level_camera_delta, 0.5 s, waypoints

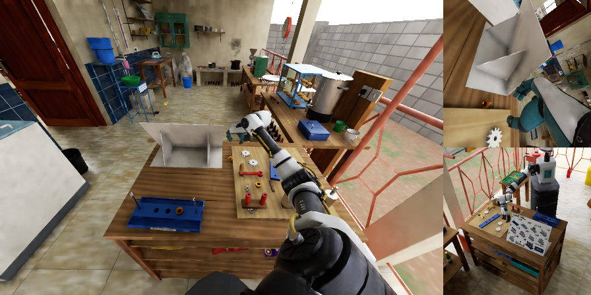R 94 479 676, 7 95 30, -89 -8 46, 43, tips 15 18 124, 24 76 125, 7 76 125, -10 41 66, -22 39 60. Base. Head -40 36. Camera 1432, 2 62 79, 100 -3 0

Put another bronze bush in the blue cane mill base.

R485562490523438483499t500500500i500500500m500500500r500500500l501500499 B500500500
